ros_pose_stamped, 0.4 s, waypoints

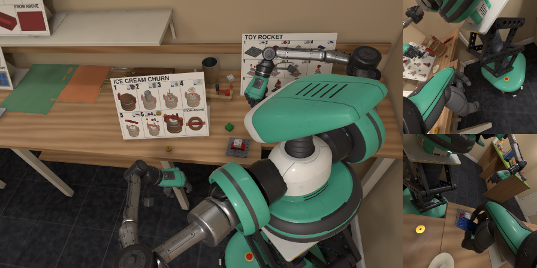R 404 -133 177, -1 -1 -100, -46 89 0, 16, tips 17 25 107, 17 67 108, 7 45 63, -10 43 56, -22 42 51. L 275 316 121, 0 0 -100, 26 97 0, 29, tips 15 -16 124, 15 -77 125, 6 -43 74, -10 -40 66, -22 -39 59. Base. Camera -219 371 1076, 57 -21 -79, -49 -86 -12
right_pose: {position: {x: 0.4043, y: -0.1328, z: 0.1768}, orientation: {x: 0.235, y: -0.972, z: 0.002, w: 0.007}}
right_gripper: {position: 0.0159}
right_thumb: {thumb_x: 0.0170, thumb_y: 0.0251, thumb_z: 0.1068}
right_index: {index_x: 0.0172, index_y: 0.0671, index_z: 0.1078}
right_middle: {middle_x: 0.0066, middle_y: 0.0449, middle_z: 0.0630}
right_ring: {ring_x: -0.0100, ring_y: 0.0432, ring_z: 0.0556}
right_little: {little_x: -0.0219, little_y: 0.0415, little_z: 0.0512}
left_pose: {position: {x: 0.2748, y: 0.3163, z: 0.1215}, orientation: {x: 0.131, y: 0.991, z: -0.001, w: 0.001}}
left_gripper: {position: 0.0292}
left_thumb: {thumb_x: 0.0151, thumb_y: -0.0159, thumb_z: 0.1242}
left_index: {index_x: 0.0148, index_y: -0.0770, index_z: 0.1254}
left_middle: {middle_x: 0.0064, middle_y: -0.0432, middle_z: 0.0738}
left_ring: {ring_x: -0.0096, ring_y: -0.0399, ring_z: 0.0658}
left_little: {little_x: -0.0216, little_y: -0.0393, little_z: 0.0593}
base: {forward: 0.0000, left: 0.0000, turn_left: 0.000}

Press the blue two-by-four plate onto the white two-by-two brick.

right_pose: {position: {x: 0.3886, y: -0.0245, z: 0.0911}, orientation: {x: 0.374, y: -0.927, z: 0.007, w: 0.018}}
right_gripper: {position: 0.0007}
right_thumb: {thumb_x: 0.0169, thumb_y: 0.0322, thumb_z: 0.1041}
right_index: {index_x: 0.0182, index_y: 0.0593, index_z: 0.1042}
right_ring: {ring_x: -0.0100, ring_y: 0.0427, ring_z: 0.0558}
right_little: {little_x: -0.0214, little_y: 0.0412, little_z: 0.0516}
left_pose: {position: {x: 0.2747, y: 0.3162, z: 0.1214}, orientation: {x: 0.131, y: 0.991, z: -0.001, w: 0.001}}
left_gripper: {position: 0.0296}
left_thumb: {thumb_x: 0.0150, thumb_y: -0.0160, thumb_z: 0.1242}
left_index: {index_x: 0.0148, index_y: -0.0769, index_z: 0.1254}
left_middle: {middle_x: 0.0064, middle_y: -0.0441, middle_z: 0.0732}
left_ring: {ring_x: -0.0097, ring_y: -0.0398, ring_z: 0.0658}
left_little: {little_x: -0.0213, little_y: -0.0392, little_z: 0.0588}
base: {forward: 0.0000, left: -0.0001, turn_left: 0.000}
